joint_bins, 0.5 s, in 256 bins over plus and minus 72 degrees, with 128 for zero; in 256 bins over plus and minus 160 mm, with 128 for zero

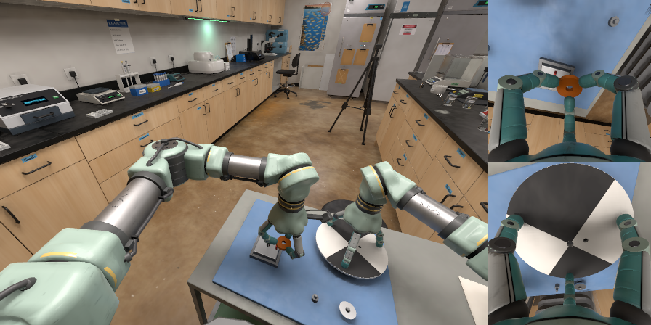R joints 76 20 -76 74 -144 116 -36, 583 -115 62, 0 0 -100, -66 -75 0, 142, tips 0 -82 146, 72 41 147, -71 41 147. L joints 88 24 -90 106 -127 109 -87, 460 68 112, -1 0 -100, -69 -73 1, 33, tips 0 24 133, 22 -13 133, -21 -13 133. Torso joints 321. Base. Camera 109 36 596, 77 33 -55, 39 -92 0

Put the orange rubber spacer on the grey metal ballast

129 128 126 128 130 126 130 255 128 128 128 128 128 128 128 128 128 130 135 125 124 131 124 113 33 128 128 128 128 128 128 128 128 128 128 128 128 128
